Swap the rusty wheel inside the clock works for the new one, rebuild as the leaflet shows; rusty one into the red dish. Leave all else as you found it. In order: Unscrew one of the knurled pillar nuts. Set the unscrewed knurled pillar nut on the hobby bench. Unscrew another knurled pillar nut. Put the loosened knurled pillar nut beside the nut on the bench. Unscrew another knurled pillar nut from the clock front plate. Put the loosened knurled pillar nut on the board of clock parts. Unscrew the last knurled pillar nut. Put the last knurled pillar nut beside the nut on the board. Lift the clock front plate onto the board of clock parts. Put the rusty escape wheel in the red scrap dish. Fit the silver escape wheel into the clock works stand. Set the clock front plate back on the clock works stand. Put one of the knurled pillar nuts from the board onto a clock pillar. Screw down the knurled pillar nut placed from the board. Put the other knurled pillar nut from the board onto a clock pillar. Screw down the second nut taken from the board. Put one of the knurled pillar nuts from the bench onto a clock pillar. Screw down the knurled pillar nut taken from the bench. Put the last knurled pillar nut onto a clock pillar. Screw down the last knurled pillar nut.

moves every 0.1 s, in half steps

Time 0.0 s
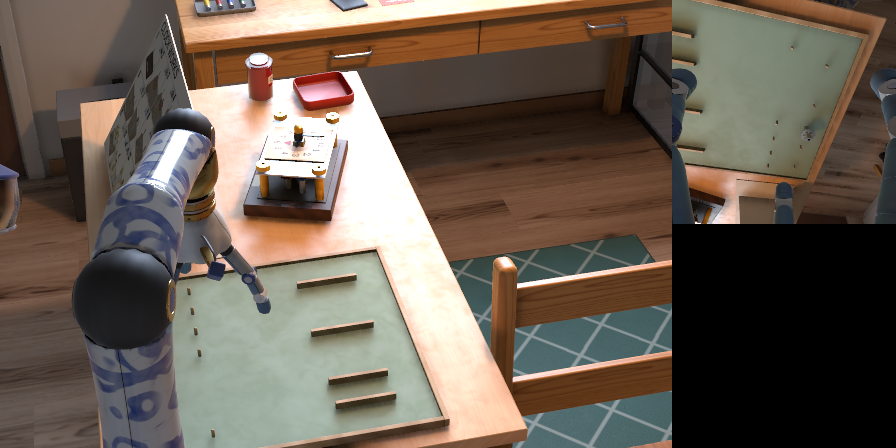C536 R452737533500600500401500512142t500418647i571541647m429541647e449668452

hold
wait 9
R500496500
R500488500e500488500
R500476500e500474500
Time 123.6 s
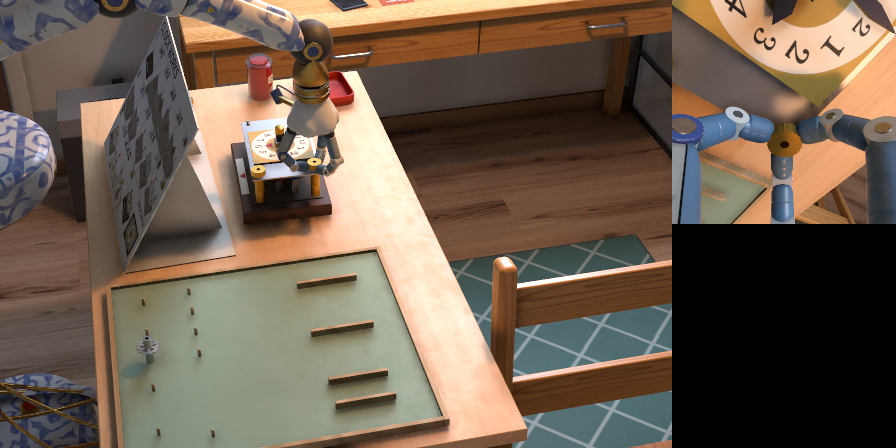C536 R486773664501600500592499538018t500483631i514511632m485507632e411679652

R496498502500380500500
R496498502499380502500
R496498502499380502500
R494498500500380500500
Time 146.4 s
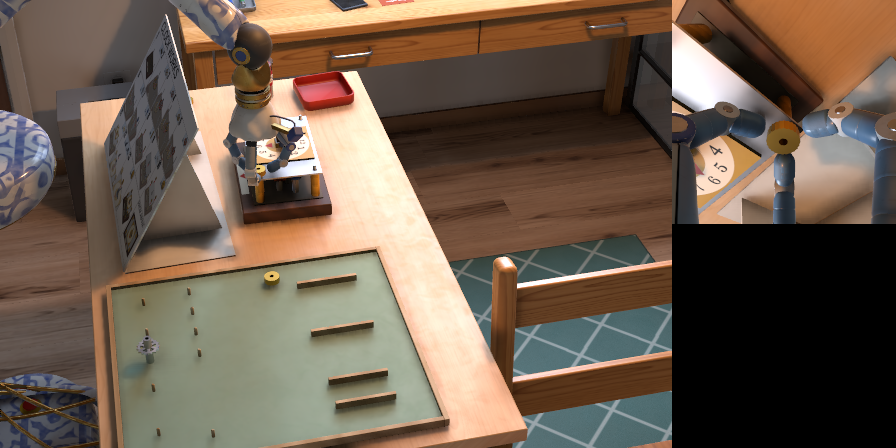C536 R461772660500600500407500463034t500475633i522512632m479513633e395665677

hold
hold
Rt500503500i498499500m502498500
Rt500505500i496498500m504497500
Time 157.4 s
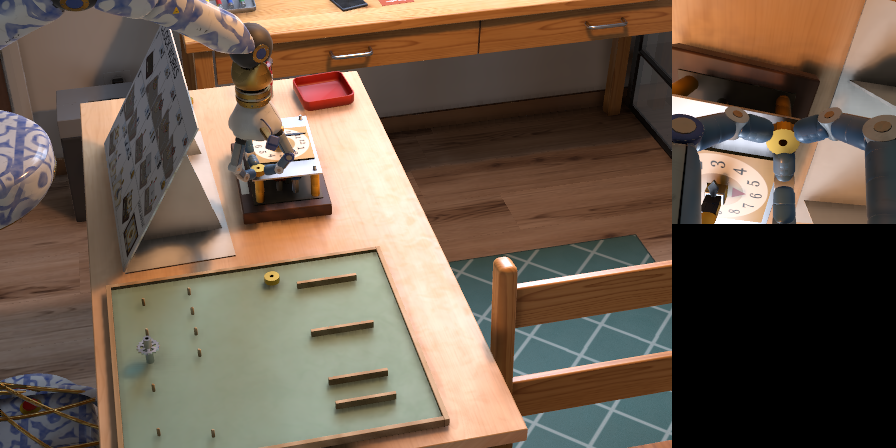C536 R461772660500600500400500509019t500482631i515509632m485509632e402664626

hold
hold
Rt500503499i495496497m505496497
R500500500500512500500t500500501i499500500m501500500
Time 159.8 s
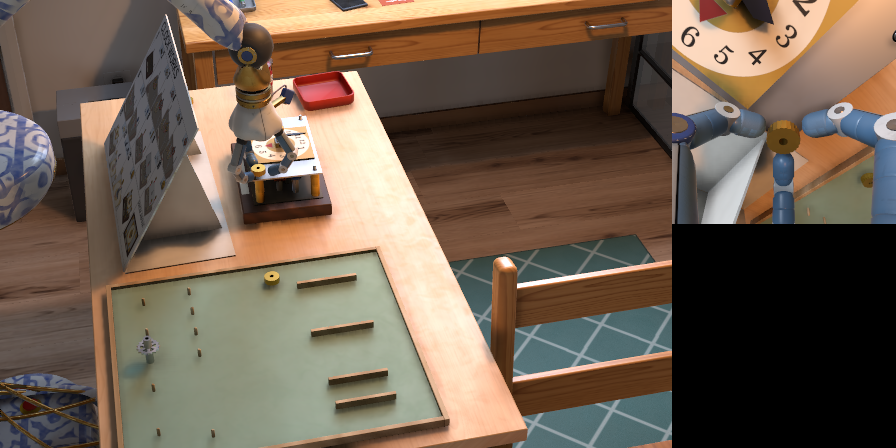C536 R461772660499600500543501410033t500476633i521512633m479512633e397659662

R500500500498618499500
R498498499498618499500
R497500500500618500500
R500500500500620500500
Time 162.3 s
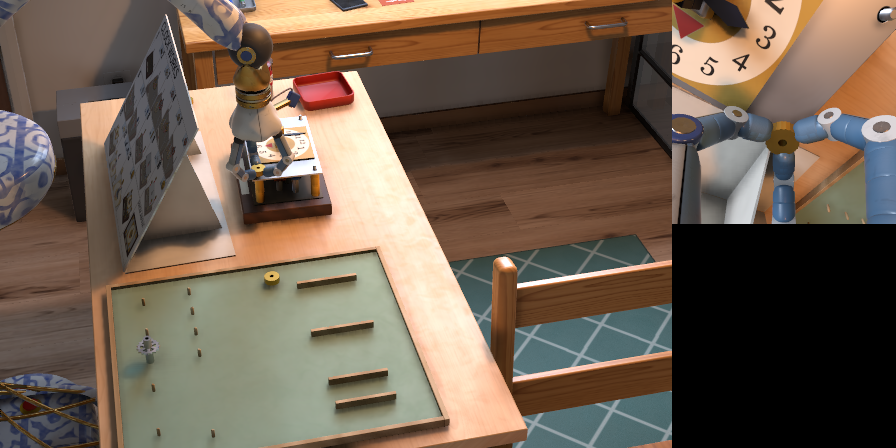C536 R461772660500600499538499407018t500482632i514509632m486508632e397659664

R500498500502380501500
R498498499502380501500
R498498499502380501500
R497498500500382500500
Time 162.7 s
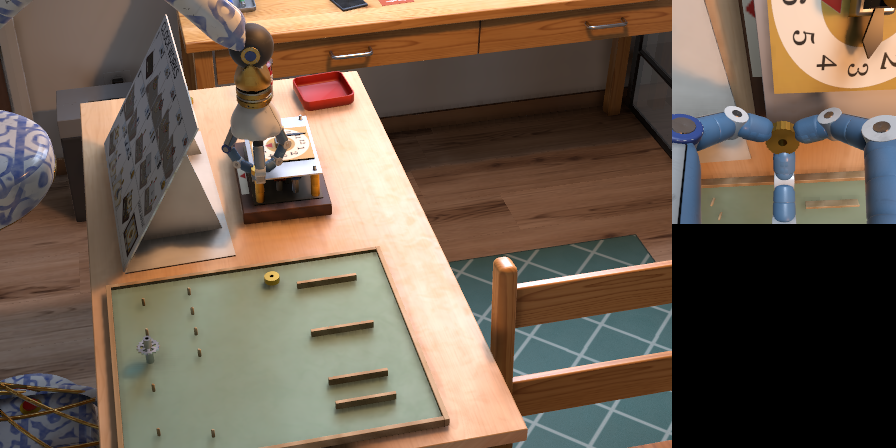C536 R461772660500600500596500472018t500482632i514509632m486508632e398658656

R497498500500382500500
R498498499502380501500
R498498499502380501500
R497498497500380500500
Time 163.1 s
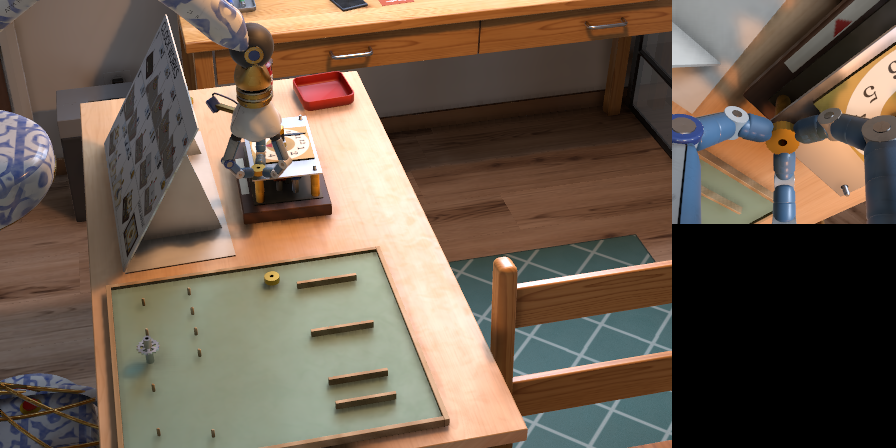C536 R461772660500600500582500558018t500482632i514509632m486508632e400658648

R497498497500382500500
R497498497500380500500
R497498497502380501500
R497498497502382501500i491492493
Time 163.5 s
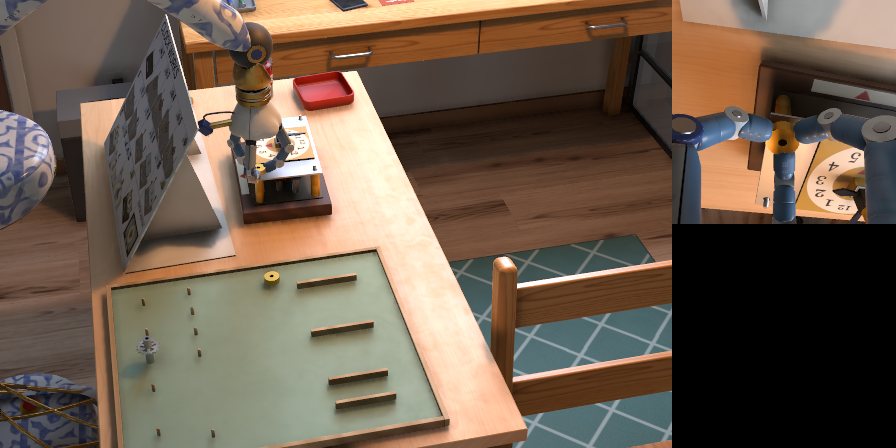C536 R461772660500600500505500600018t500482632i514509632m486508632e401659640

R498498496500382500500
R498496496500380500500
R500496497500382500500
R501498496500382500500
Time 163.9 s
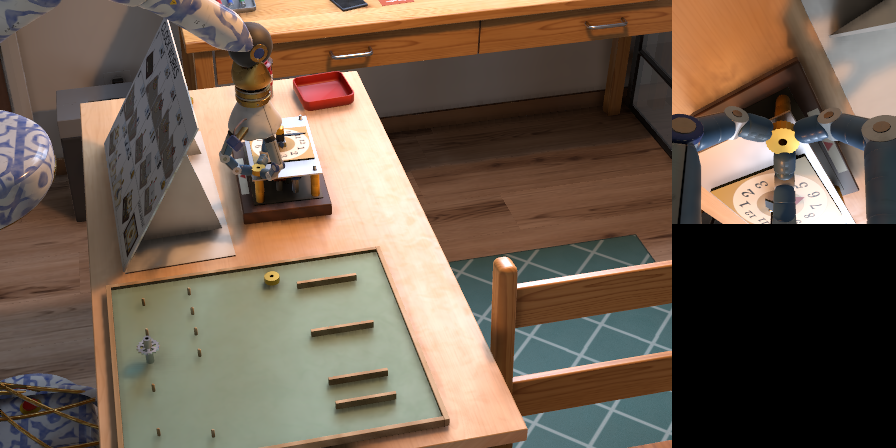C536 R461772661500600500425500567018t500482632i514509632m486509632e402661633

R501498496500382500500
R501498496502388501500
R501498498502430501500
R501498498500476500500
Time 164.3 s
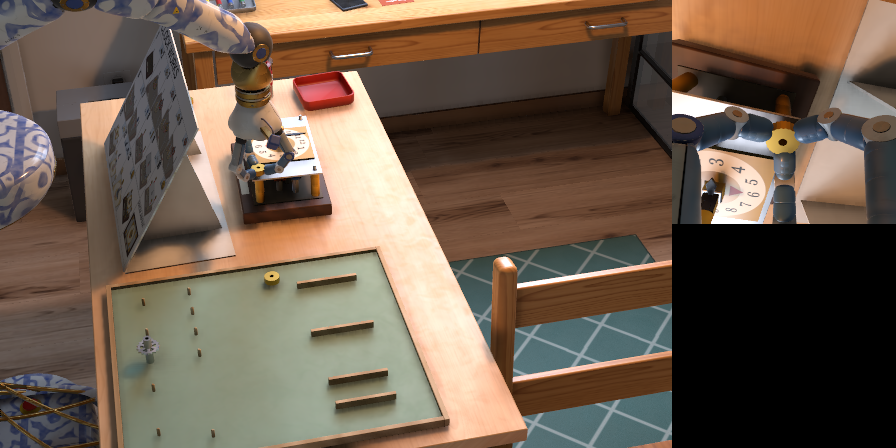C536 R461772660499600500400499508018t500482632i514509632m486509632e403664626

hold
hold
R500500500500500500500
Rt500508495i491492493m509493493
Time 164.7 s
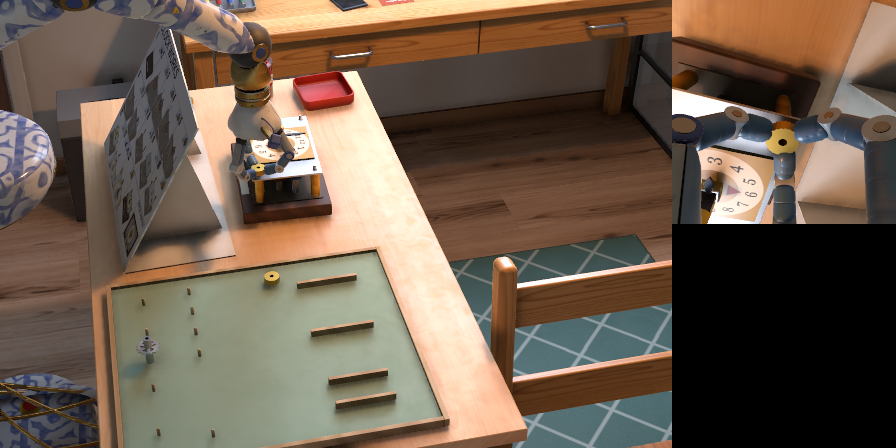C536 R461772660500600500400500507018t500482632i514509632m486509632e402664626

hold
hold
R500500500500500500500
hold
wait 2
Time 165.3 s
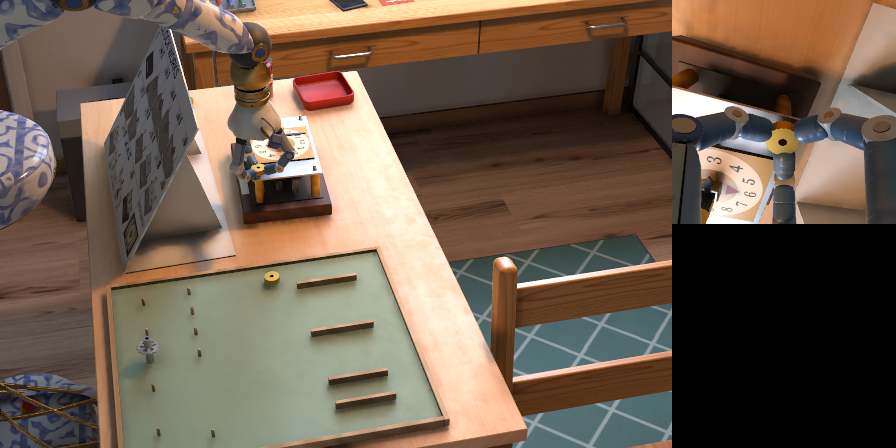C536 R461772660500600500400500506018t500482632i514509632m486508632e402664626

R501498498500506500500t500505497i494494496m507495496
R501498498502516501500t500502499i498498499m502498499
R501498498502556501500t500499500i501500500m499500500
R501500498500598500500t500499500i501501500
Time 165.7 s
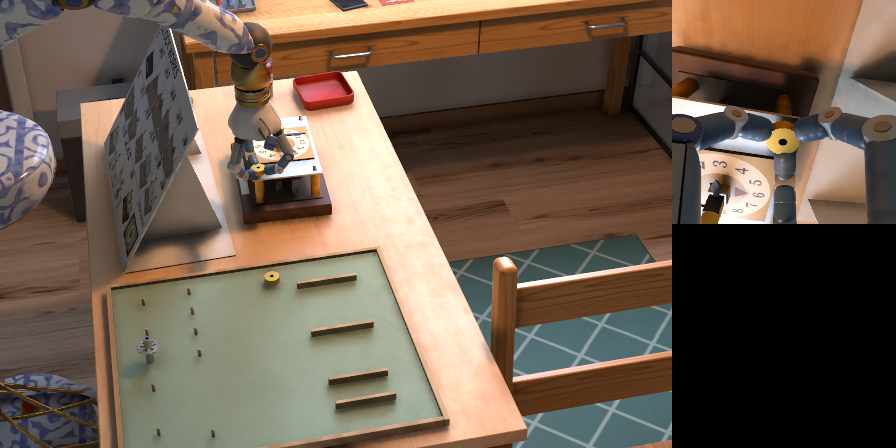C536 R461772660500600501403500524020t500481632i515509633m485510633e402663627

R500500500500618500500t500498499i501501499m499500499
R500500500500622500500t500497499i502501499m498500499
R498500499499620502500t500494500i505503499m495502499
R500500500499620502500i505503500m494502500
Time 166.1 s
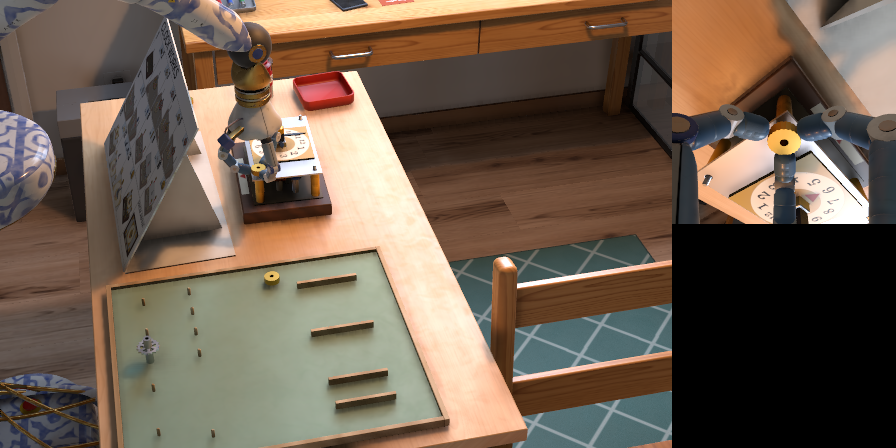C536 R461772660500600500457500590026t500478631i518511632m483511632e401660635

R500500500500620500500t500498501m496502500
R499498502500620500500i502501501
R499498502500618500500
R500500500500618500500
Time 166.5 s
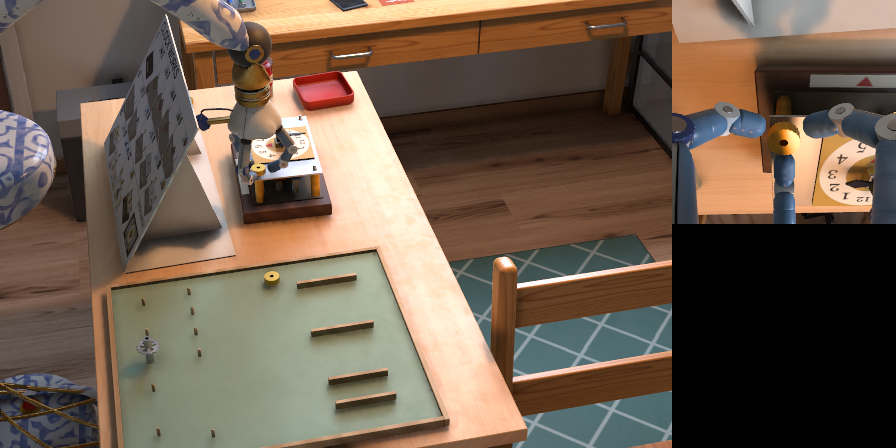C536 R461772660500600500543500590033t500476632i521513633m479513632e400658643

R500500500500620500500
R500498500500618500500
R500498500500618500500
R500500500500618500500
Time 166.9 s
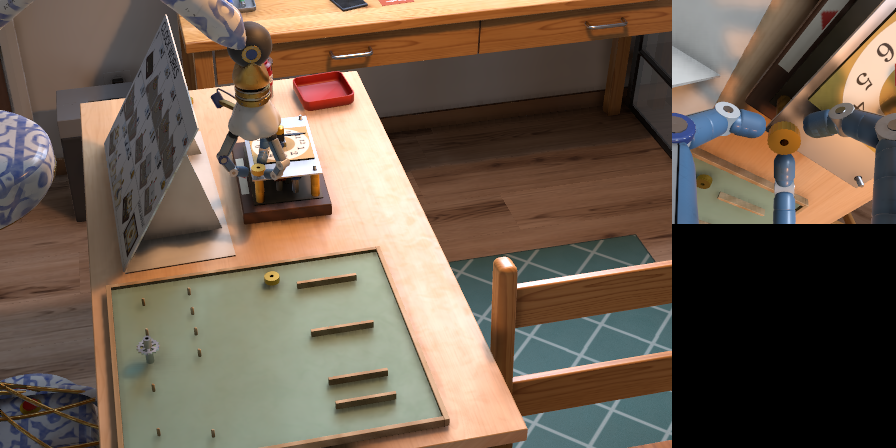C536 R461771660500600500597500522034t500476632i521513633m479513632e399657651

R500500500500620500500
R500500500500618500500
R500500500500616500500
R500500500500618500500
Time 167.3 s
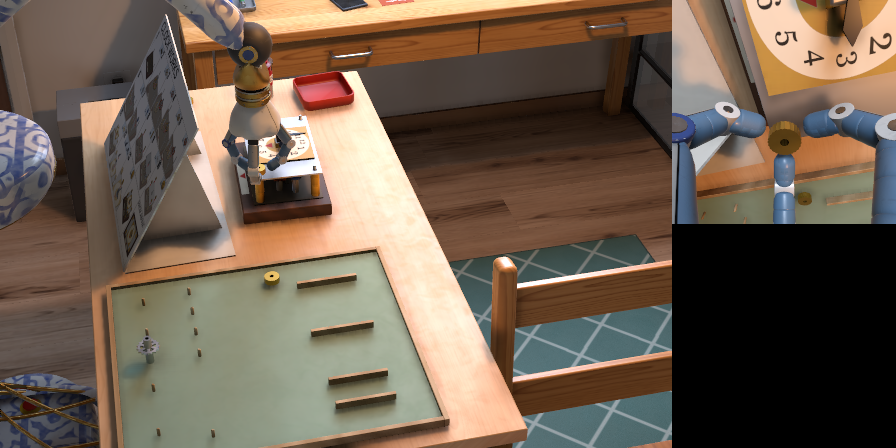C536 R461772660500600500578500438034t500476632i521513633m479513632e398658659

R500500500500620500500
R500500500500620500500
R500500500499618502500
R500498500499608502500
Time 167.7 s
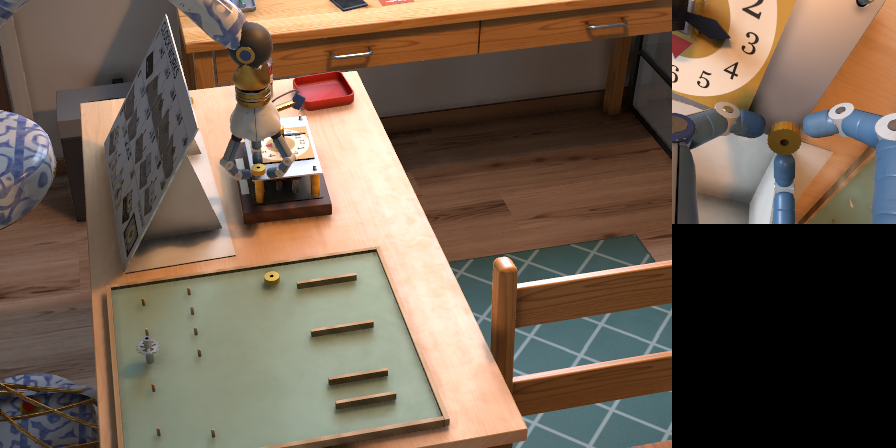C536 R461772660499600500500500400034t500476632i521513633m479513632e397660666

R499498502498568499500
hold
R500500500
hold
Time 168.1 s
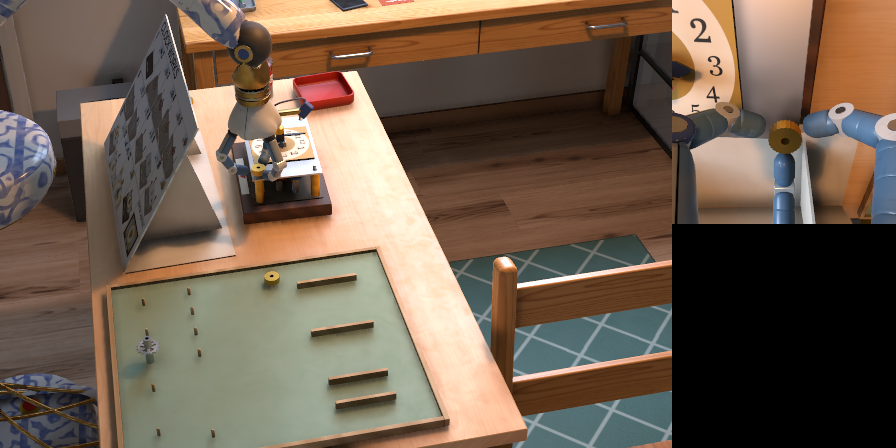C536 R461772660500600500470500405034t500476632i521513633m479513632e396660669

R500500500500500500500t500503500i498498500m502499500
R498502499t500505500i496497500m504497500
Rt500505500i496497500
R500502500t500504500i495497500m504497500
